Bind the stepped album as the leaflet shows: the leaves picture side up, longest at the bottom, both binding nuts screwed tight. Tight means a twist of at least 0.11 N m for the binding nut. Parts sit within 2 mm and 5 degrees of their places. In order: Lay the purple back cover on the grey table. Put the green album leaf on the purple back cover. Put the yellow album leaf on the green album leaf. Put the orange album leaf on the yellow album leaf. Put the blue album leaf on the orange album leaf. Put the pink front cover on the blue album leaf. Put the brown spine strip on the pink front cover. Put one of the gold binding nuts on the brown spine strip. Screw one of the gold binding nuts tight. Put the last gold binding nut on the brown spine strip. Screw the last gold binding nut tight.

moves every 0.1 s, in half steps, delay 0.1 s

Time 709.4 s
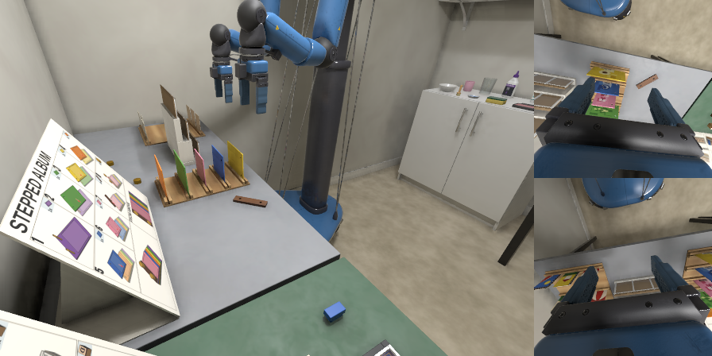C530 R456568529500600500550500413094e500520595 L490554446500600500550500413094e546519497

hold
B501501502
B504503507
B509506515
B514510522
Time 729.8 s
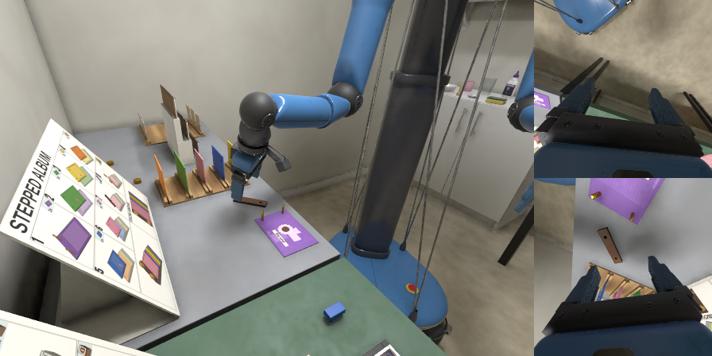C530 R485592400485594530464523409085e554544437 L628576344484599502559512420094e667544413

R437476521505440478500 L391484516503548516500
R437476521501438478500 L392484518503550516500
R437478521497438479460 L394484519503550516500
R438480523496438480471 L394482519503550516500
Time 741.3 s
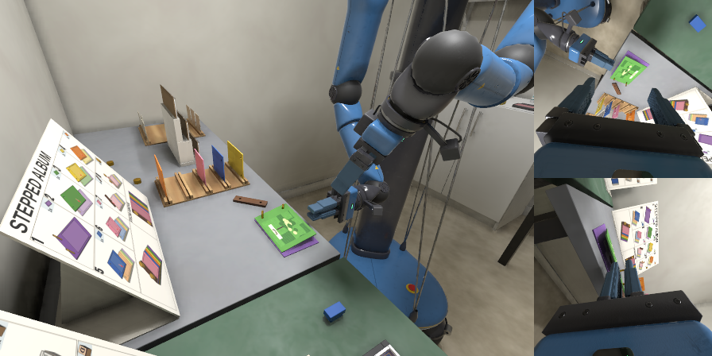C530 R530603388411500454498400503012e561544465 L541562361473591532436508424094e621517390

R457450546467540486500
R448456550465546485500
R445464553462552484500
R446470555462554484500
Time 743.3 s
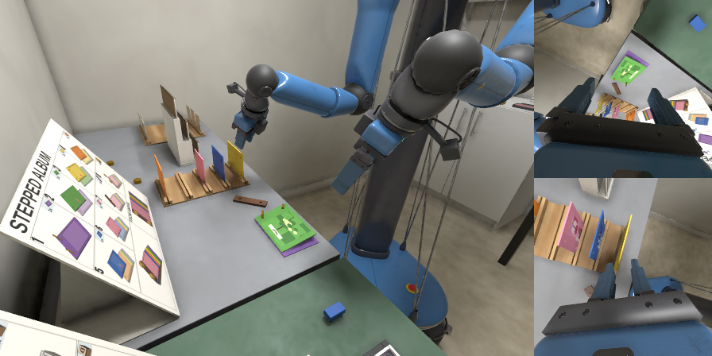C530 R482578441478588543560477577030e565545449 L541562361473591532436508424094e621517390

R475508533453542488500
R481508530457538491500
R485506526464532494500
R489504520476522495500
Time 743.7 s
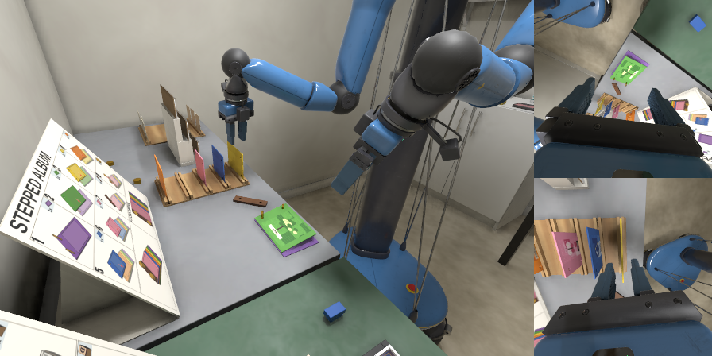C530 R476580448497599513581495559030e555545449 L541562361473591532436508424094e621517390

R492502512486514498500
R498500505493508499500
hold
hold
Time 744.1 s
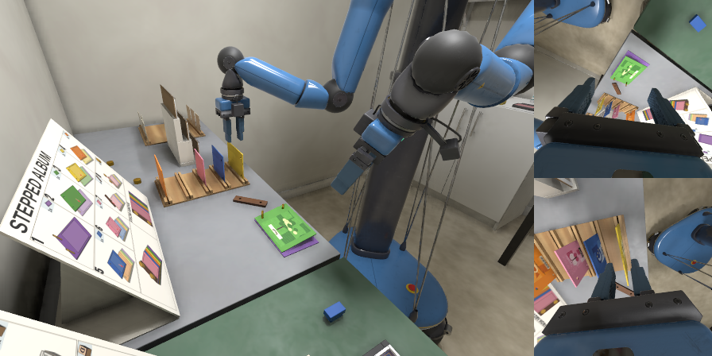C530 R475581451500600500588500548030e552544450 L541562361473591532436508424094e621517390

hold
hold
R500510500
R500520500
R500532500
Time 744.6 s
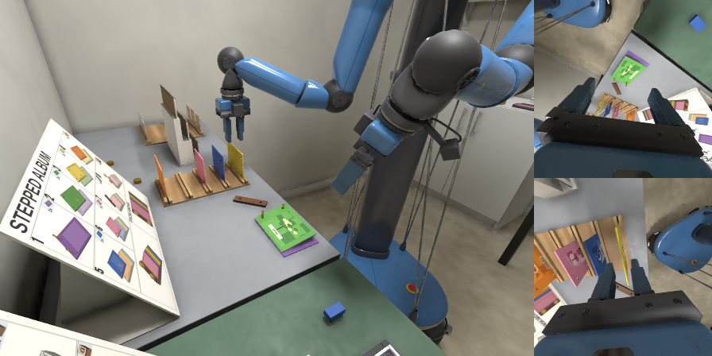C530 R475582451500600500588500548030e552544450 L541562361473591532436508424094e621517390

R500540500
R500534500500498500500
R500522500
R500512500
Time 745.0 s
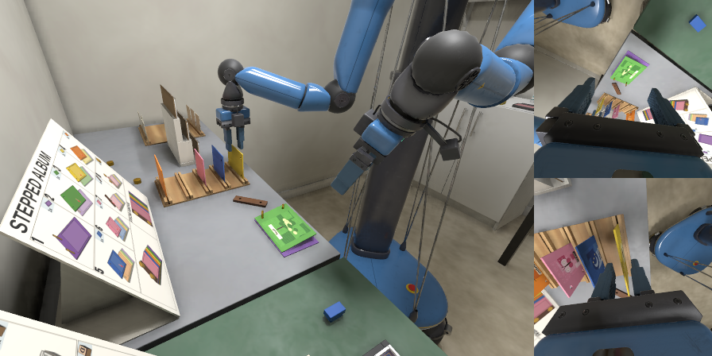C530 R475589451500600500587500549030e553544450 L541562361473591532436508424094e621517390

hold
hold
R500498500500500500470
hold
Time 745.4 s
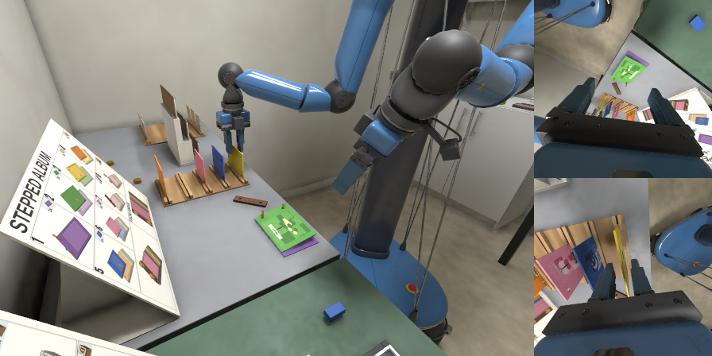C530 R475591451500600500587500549030e554544450 L541562361473591532436508424094e621517390

hold
hold
hold
hold
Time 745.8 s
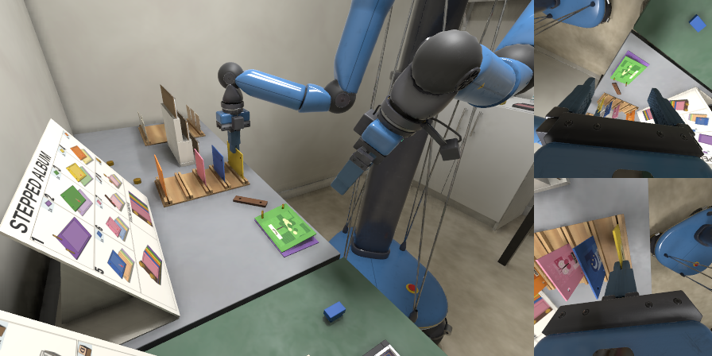C530 R475591451500600500587500549002e553544450 L541562361473591532436508424094e621517390

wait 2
R500490500
R500482500503500501500
R501472497508496503500
R506466493512492503500
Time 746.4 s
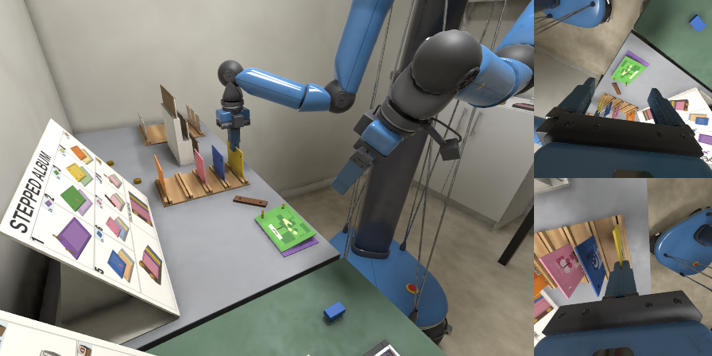C530 R474589451500600501587500549002e553544450 L541562361473591532436508424094e621517390

R510464487524484505500
R511464484535476509500
R515468480542470512500
R516474477550466513500
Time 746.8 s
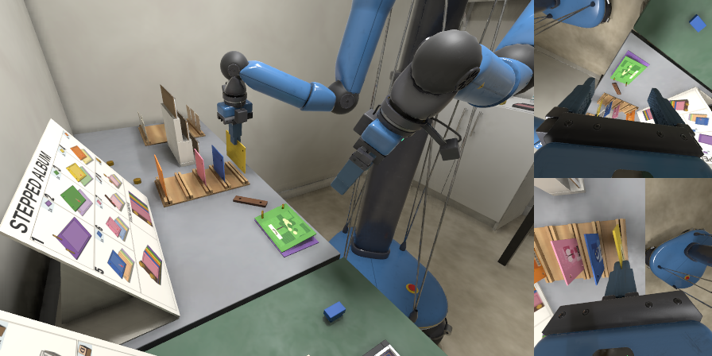C530 R476581448494598518581494558002e556545448 L541562361473591532436508424094e621517390

R515476476552464514500
R515480476550462513500
R517486475549460511500
R518492472550460508500
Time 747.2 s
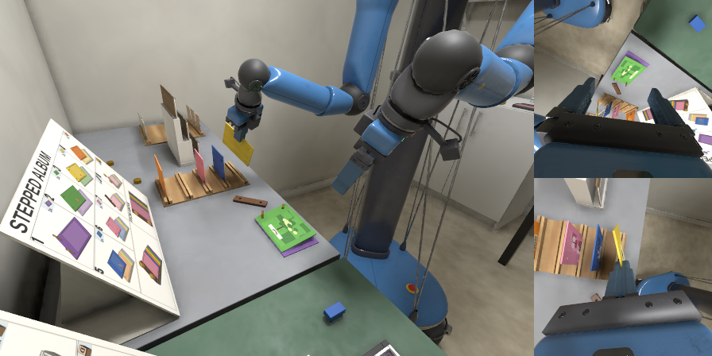C530 R480576443475583549564476573002e564545449 L541562361473591532436508424094e621517390

R522500466550460508500
R524506461548458509500
R526514456546456510500
R529520452542456512500
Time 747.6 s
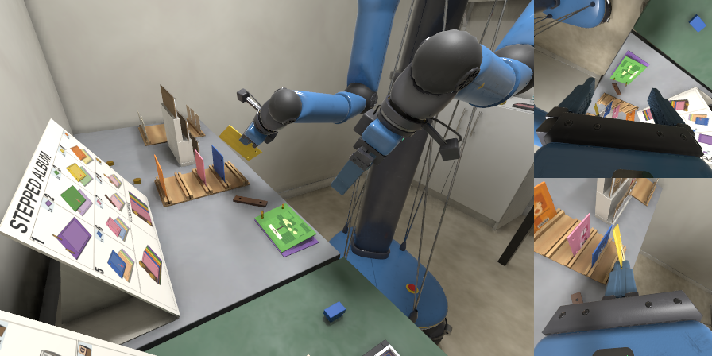C530 R484575435451558565542451576002e570545453 L541562361473591532436508424094e621517390

R532524449541454514500
R535526445538452516500
R537526444533450516500
R536528443531446515500
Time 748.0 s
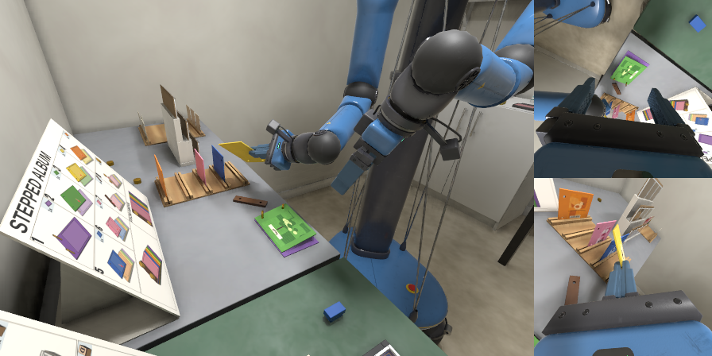C530 R492580424424531557523431568002e572545460 L541562361473591532436508424094e621517390

R535526441531446515500
R535524441531446515500
R535524441532446512500
R535524441533446510500
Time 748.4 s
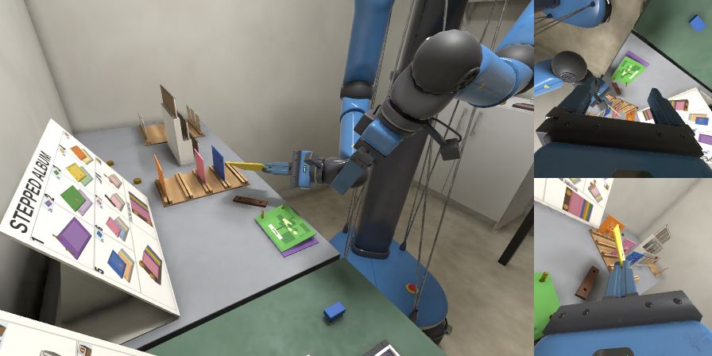C530 R500586410404510526507417556002e570544465 L541562361473591532436508424094e621517390

R536524443535446511500
R539526445537448510500
R540528447538450512500
R542530451538454512500
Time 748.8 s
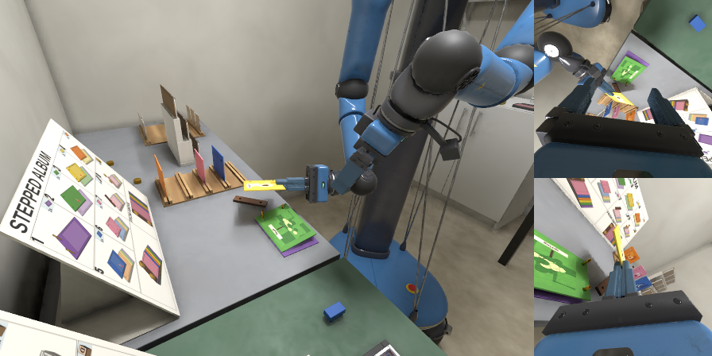C530 R508591397401500486496405532002e567543470 L541562361473591532436508424094e621517390

R539534459535460509500
R532536468527468507500
R522534479520478506500
R512528488512488503500
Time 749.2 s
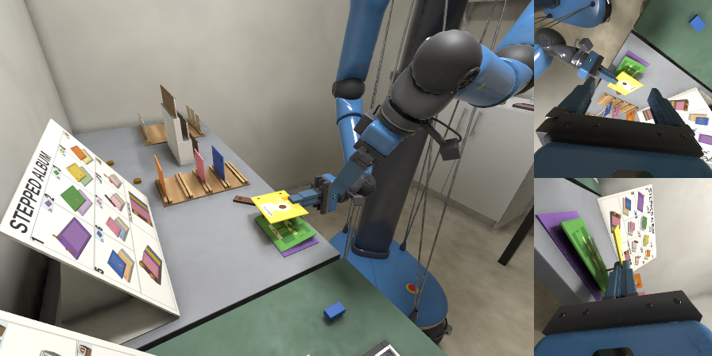C530 R517598388410499456498400505002e566543471 L541562361473591532436508424094e621517390

R506520495
R502512499
R498504501500500500500
R498500501
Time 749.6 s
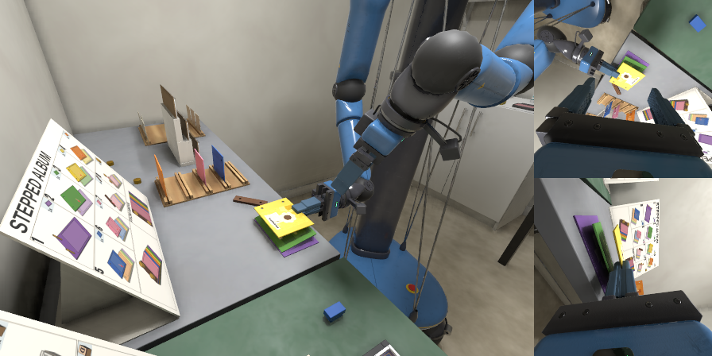C530 R519603387413500451500400500002e566544468 L541562361473591532436508424094e621517390

hold
hold
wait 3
R503500501
R505502502
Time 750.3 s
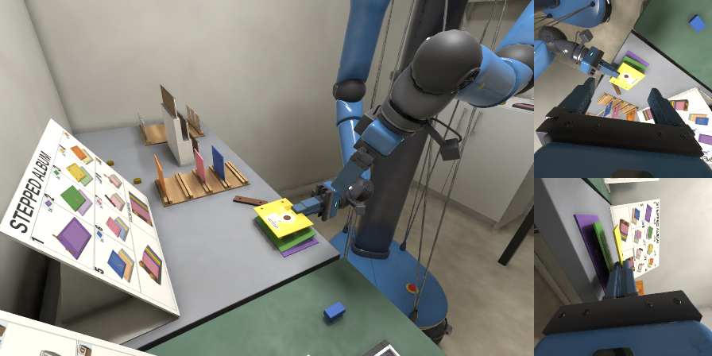C530 R519603387413500451500400500002e566544469 L541562361473591532436508424094e621517390

R503506501
R500508500
R500510500
R502514499
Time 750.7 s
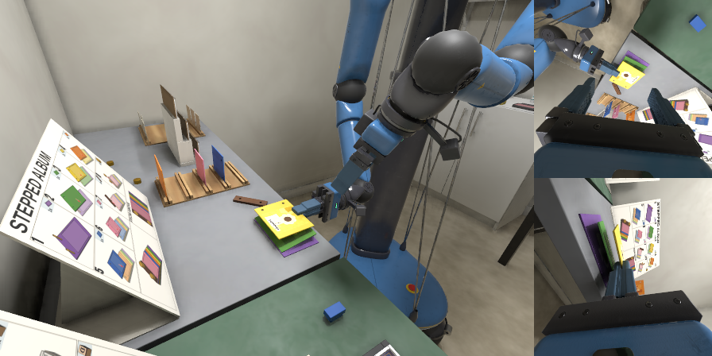C530 R519605387413500451500400500002e566544467 L541562361473591532436508424094e621517390

R502512499
R500510500
hold
hold
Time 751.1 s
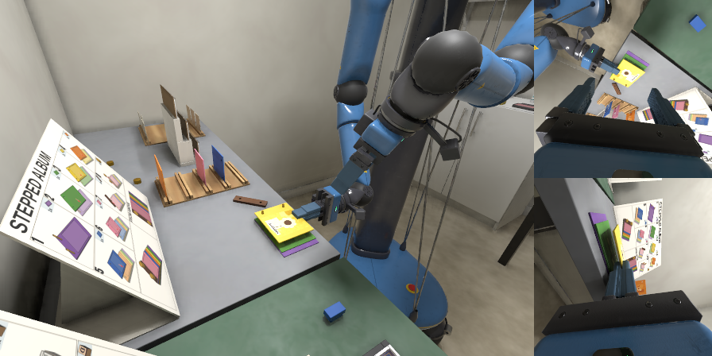C530 R519608387413500451500400500002e566544465 L541562361473591532436508424094e621517390

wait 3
R500500500500500500514
R500500500500500500510
hold
hold
